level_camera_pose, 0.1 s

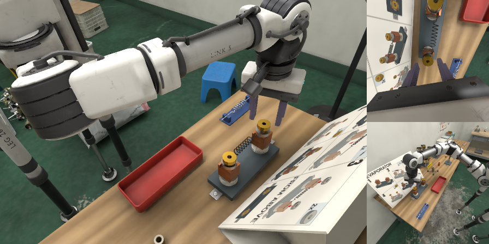R 145 400 407, 0 100 0, -89 0 46, 46. Camera 527, -7 70 71, 99 10 0
R536600352500600500411500546046

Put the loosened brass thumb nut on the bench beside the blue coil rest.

R536600352500600500417500555046
